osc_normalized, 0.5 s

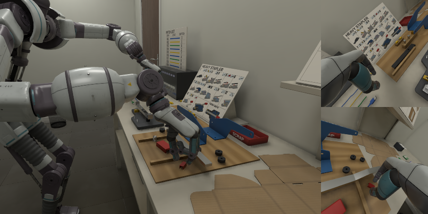R 683 -597 43, 0 0 -100, 77 -63 0, 9, tips 21 37 153, 23 79 155, 9 54 93. L 668 108 135, 0 0 -100, -99 17 0, 13, tips 22 -35 154, 23 -81 155, 9 -54 93. Camera 534 -1143 385, 14 95 -30, 99 -14 0

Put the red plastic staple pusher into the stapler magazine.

[0.000, -0.006, -0.080, 0.000, 0.000, 0.000, 0.85, 0.000, 0.000, 0.000, 0.000, 0.000, 0.000, 0.000, 0.000, 0.000, 0.000, 0.000, 0.000, 0.000, 0.000, 0.000, 0.78, 0.000, 0.000, 0.000, 0.000, 0.000, 0.000, 0.000, 0.000, 0.000]
